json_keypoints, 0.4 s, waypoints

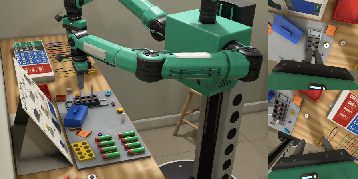R 438 -469 1061, 0 0 -100, 34 -94 0, 60. L 537 -250 962, 0 0 -100, -31 -95 0, 12. Camera 1294 1138 1767, -53 -71 -46, -81 59 3
{"right": {"points": [437.6, -468.7, 1181.1, 424.2, -430.9, 1061.2, 451.1, -506.2, 1061.1]}, "left": {"points": [536.8, -249.7, 1082.0, 532.1, -265.0, 962.1, 541.9, -234.8, 962.0]}}

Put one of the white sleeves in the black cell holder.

{"right": {"points": [437.6, -468.4, 1181.2, 424.2, -430.7, 1061.3, 451.1, -505.9, 1061.2]}, "left": {"points": [536.6, -249.7, 1071.6, 533.8, -259.4, 951.6, 540.0, -240.4, 951.6]}}
